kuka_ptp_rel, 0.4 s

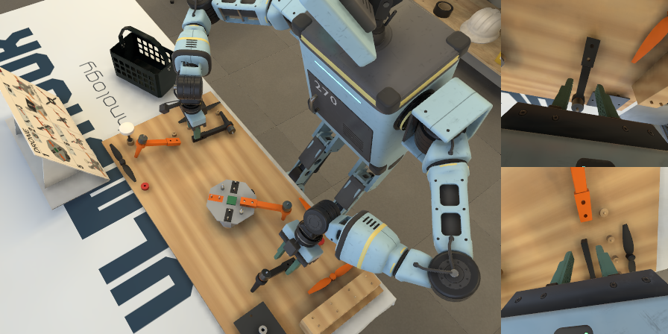R joints 77 64 -78 117 69 -83 62, 389 -317 828, -3 -3 -100, -15 -99 3, 42. L joints 93 54 -101 127 -139 72 -98, 433 220 842, 40 -1 -92, 2 100 0, 42. Torso joints 454. Base. Camera 815 453 1946, -37 -41 -83, -81 59 7

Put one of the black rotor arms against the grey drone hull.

L: PTP_REL {A1 -0.83, A2 -1.24, A3 -0.14, A4 -2.60, A5 -0.50, A6 -1.31, A7 -0.49}
